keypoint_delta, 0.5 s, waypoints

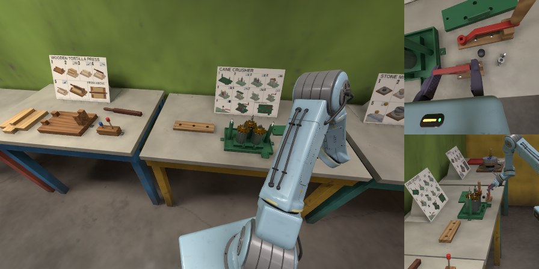R 497 594 521, 9 62 78, 99 0 -11, 57. Base. Camera 696, 0 71 70, 100 0 0

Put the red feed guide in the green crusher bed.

R395465475509500498490500500 B500500500
